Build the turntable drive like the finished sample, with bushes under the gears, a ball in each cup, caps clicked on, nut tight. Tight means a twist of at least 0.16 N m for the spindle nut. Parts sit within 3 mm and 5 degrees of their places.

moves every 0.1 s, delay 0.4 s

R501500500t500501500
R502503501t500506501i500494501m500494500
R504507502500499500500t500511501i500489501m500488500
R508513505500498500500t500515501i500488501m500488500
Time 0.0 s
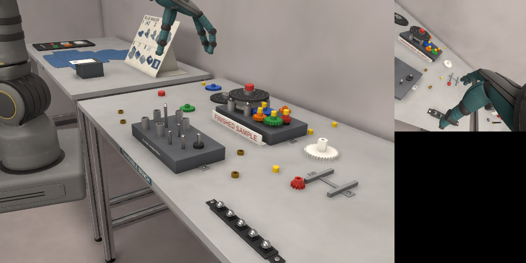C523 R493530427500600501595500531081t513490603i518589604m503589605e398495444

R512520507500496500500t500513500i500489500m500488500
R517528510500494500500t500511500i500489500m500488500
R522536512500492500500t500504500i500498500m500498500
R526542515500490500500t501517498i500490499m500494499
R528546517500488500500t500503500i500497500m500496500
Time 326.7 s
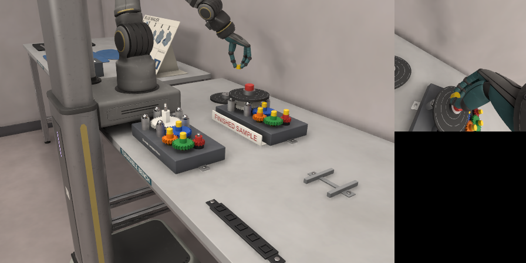C523 R535567551500600501599499512009t513526604i518549605m503548605e443479558

R494505429499505500500
R491505429499505500500
R489505430499504501500
R485505431499504501500
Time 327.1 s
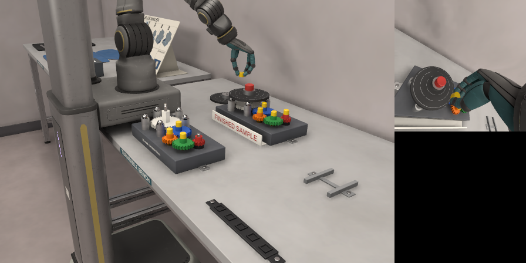C523 R534568529501600501600499506009t513526604i518549605m503548605e449477550

R479506435500504501500
R471507438500504500500
R463509442500505500500
R457511447499504500500
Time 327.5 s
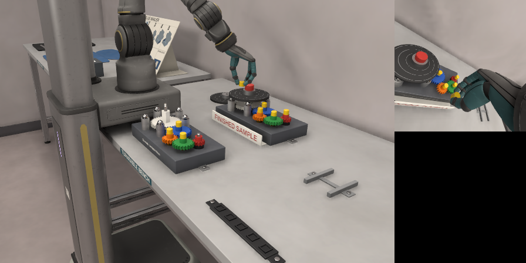C523 R531569506500600501600500502009t513526604i518549605m503548605e454477540

R453514452499504500500
R451518456499503500500
R453522461500503500500e495506473
R459526467
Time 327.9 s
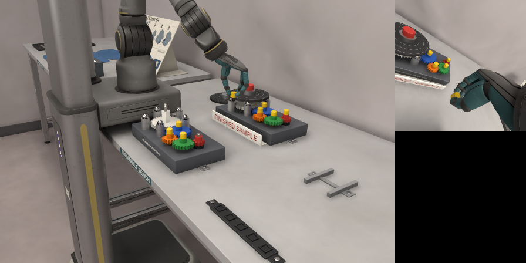C523 R521572487500600501600500497009t513526604i518549605m503548605e455478533

R468528475500502501500
R478528482
R487524488
R494519494499501500500
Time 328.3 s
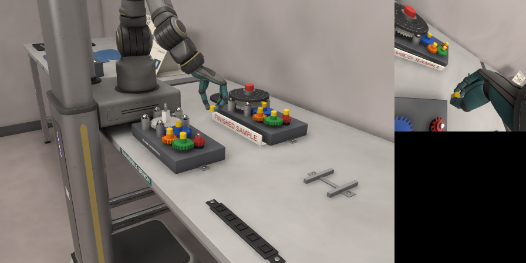C523 R506579474501600501600499494009t513527604i518549605m503548605e454480525

R498512498
hold
R501503501
hold
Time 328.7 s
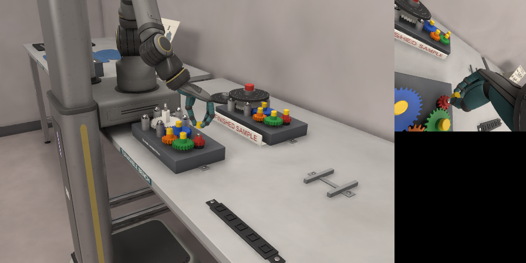C523 R500587469500600501600500493009t513527604i518549605m503548605e454483517

hold
hold
hold
hold
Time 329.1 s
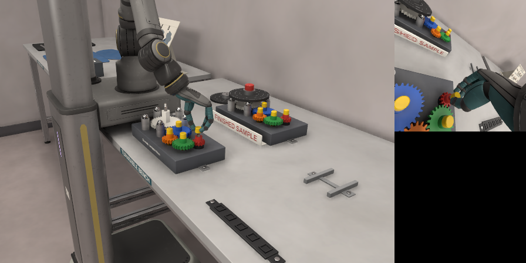C523 R500588469501600500600499492009t513527604i518549605m503548605e454483516

hold
R501499501
hold
hold
R501500501
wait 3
R501501501
R501501502
hold
R501501502
hold
hold
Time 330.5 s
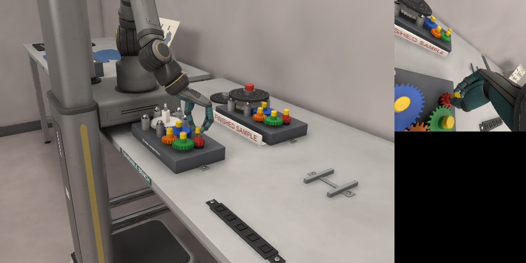C523 R500589469501600500600499492009t513527604i518549605m503548605e454483516

hold
hold
hold
R501501500
R501502500
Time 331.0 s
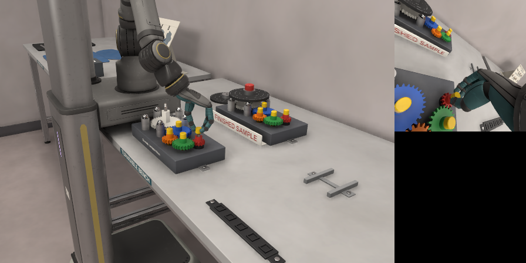C523 R500589469501600501600499492009t513527604i518549605m503548605e454483516

R502503501
R501503501
R501503501
Rt499511497
hold
R501501501
hold
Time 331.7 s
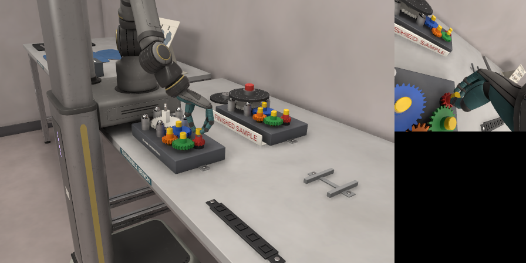C523 R500590469501600500600499492009t513527604i517549605m503548605e454484515

Rt501509497i500494498
Rt501508499i500495499m500497499
Rt502513496i500492497m501495498
R502501500t503520493i499488495m501493497
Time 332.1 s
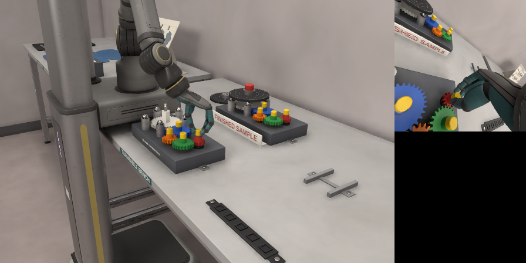C523 R500591469501600500600499492009t512526604i517548605m503548605e454484515

R502502500t503521492i499487494
R502503500t504521492i499487495m500491496
R501503500
R501503500t504524490i498486494
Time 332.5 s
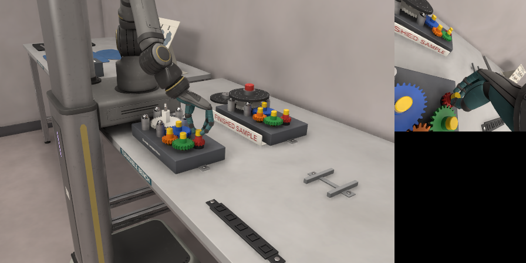C523 R500591469501600500600499492009t512526605i518548605m503548605e454484515

R501503500t504526488i497486493m501491495
R501504500t504529487i497484492m502490495
R501504500t503528487i499483492
R500505500i500481491
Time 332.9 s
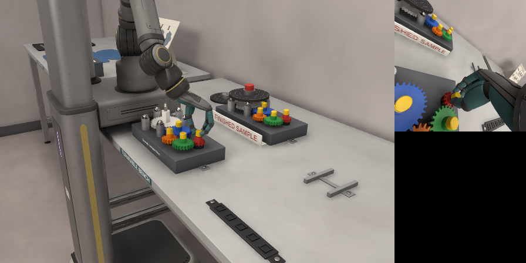C523 R500591469501600501600499492007t513527604i519546605m502547605e454484514

R501505500i499482491
R500506499
Rt500527487i499484492m500488494
hold
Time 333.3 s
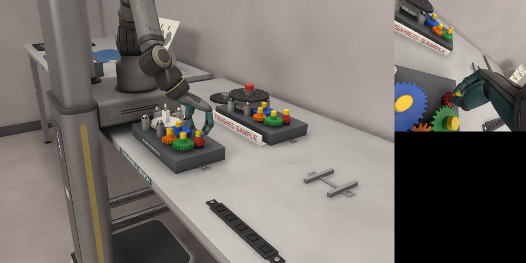C523 R500592469501600500600499493006t515528604i517547605m504547605e454484514

hold
Ri498487494m501489495
hold
hold
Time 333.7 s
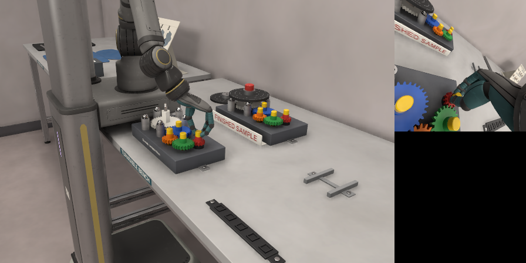C523 R500592469501600500600499493005t515528604i518545604m504547604e454484513

Ri495493497
hold
Rt498524490i495494498m499490496
R501503498t498521491i497492496
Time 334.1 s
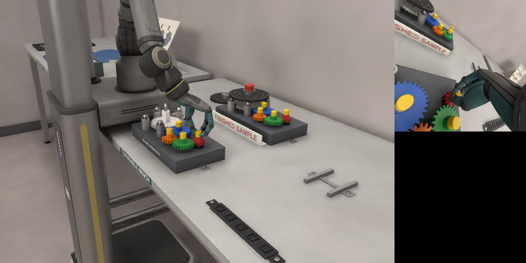C523 R500592469501600500600499493003t516529604i522541603m504548604e454485513

R501502497t498520492i498493497m500491496
R500500497t501520492i499490495m501492497
R500498497t501519493
R500496497i499491496
